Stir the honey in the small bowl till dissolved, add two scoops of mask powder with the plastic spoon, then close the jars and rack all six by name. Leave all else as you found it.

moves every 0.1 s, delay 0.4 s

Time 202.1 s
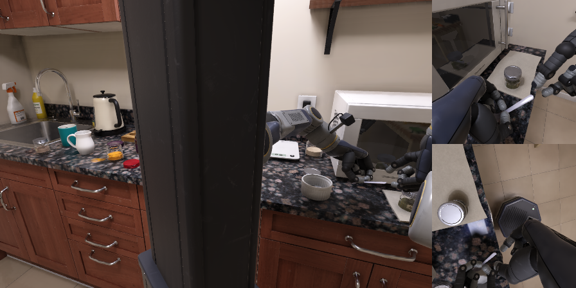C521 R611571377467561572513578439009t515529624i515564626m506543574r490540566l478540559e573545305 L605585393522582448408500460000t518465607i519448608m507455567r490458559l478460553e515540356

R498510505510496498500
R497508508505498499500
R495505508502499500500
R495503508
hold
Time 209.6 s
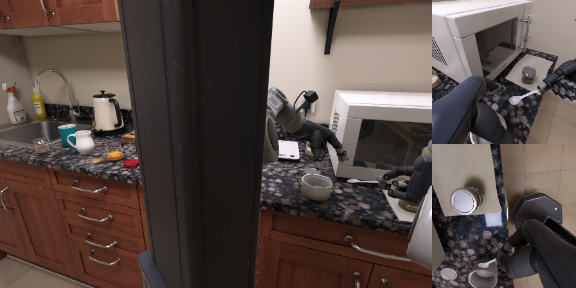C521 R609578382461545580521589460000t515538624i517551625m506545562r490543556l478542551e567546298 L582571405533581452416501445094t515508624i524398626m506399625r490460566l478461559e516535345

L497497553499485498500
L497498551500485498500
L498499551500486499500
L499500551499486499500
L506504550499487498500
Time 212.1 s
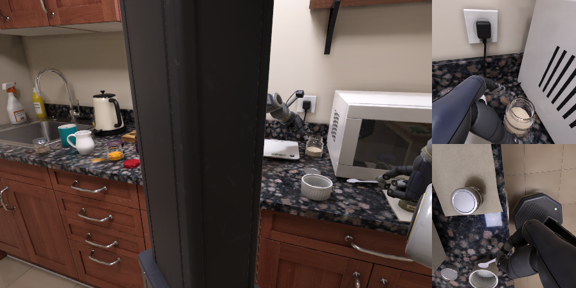C521 R609578383461545580521589460000t515538624i517551625m506545562r490543556l478542551e567546298 L599581492561576478466500406094t515508624i524398626m506399625r490460566l478461559e503533424

L513518497
L512516496
L510513495
L506508496
hold
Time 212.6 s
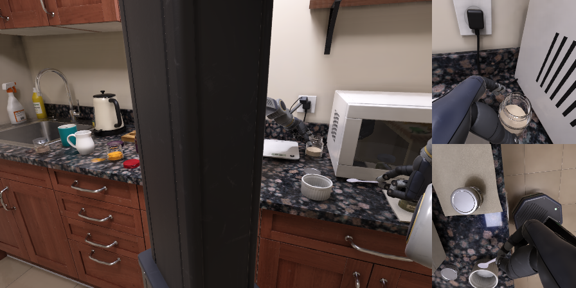C521 R609578383461545580521589460000t515539624i517551625m506545562r490543556l478542551e567546298 L605589491561576478466500406094t515508624i524398626m506399625r490460566l478461559e509532426

hold
hold
hold
hold
L499498499
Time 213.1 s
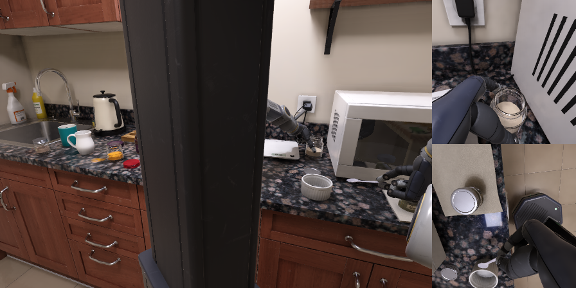C521 R609578382461545580521589460000t515539624i517551625m506545562r490543556l478542551e567546298 L608593490561576478466500406094t515508624i524398626m506399625r490460566l478461559e513531426

hold
hold
hold
Lt500492500i500506500m500508500
Lt500489500i500510500m500512500
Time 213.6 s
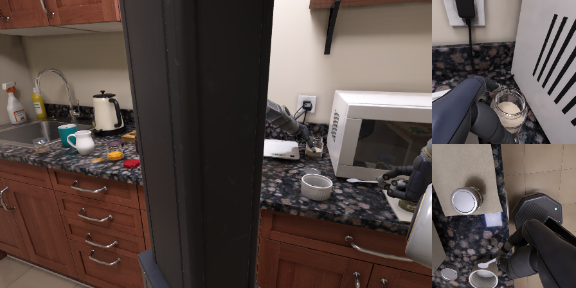C521 R609578382461545580521589460000t515539624i517551625m507545562r490543556l478542551e567546298 L608593491561576478466500406094t515508624i524398626m506399625r490460566l478461559e513531426

Lt500490500i500510500m500512500
Lt500491500i500509500m500512500
Lt500489500i500510500m500512500
Lt500490500i500509500m500512500
Lt500501500i500497500m500501500
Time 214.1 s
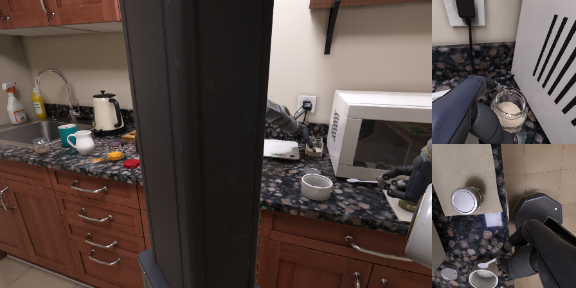C521 R609578382461545580521589460000t515539624i517551625m506545562r490543556l478542551e567546298 L608593491561576478466500406073t515497625i523408626m506410625r490460566l478461559e513531426

Lt501486500i500502500m500506499r500500499l501500499
Lt502471497i499509500m500512497r500500497l501500497
Lt502462493i499516498m499518495
L500494499r500500497l501500497
L499487499t502464492i499517498m500520495r500500497e494498504
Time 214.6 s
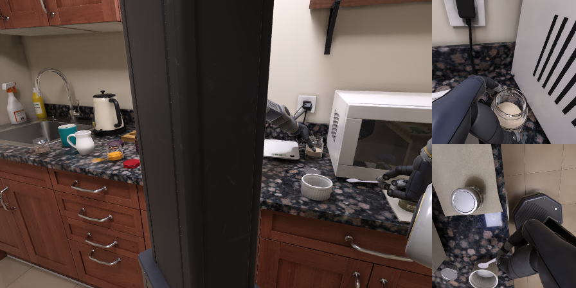C521 R609578383461545580521589460000t515539624i517551625m506545562r490543556l478542551e567546298 L608593491561576478466500406065t515495625i524413626m506415626r490460566l479461559e513531426

L497478497t502464493l501500498
L494471492500502500500r500500497l500500498
L489473480500507500500
L483482464500513500500r500499497l500500498
L479489454500517500500
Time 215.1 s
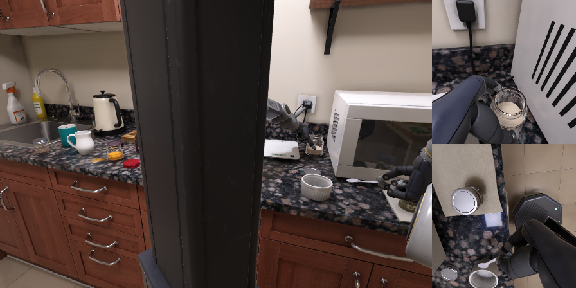C521 R609578383461545580521589460000t515539624i517551625m506545562r490543556l478542551e567546298 L607588490561577478466500406062t515492625i524414625m506415625r490460561l479461555e509531426

L476491453500518499500e477511476
L475491453500519499500r499499499l500499499
L476489453499519500500
L478488453499518500500
L479489453499518500500r500499499l500499499
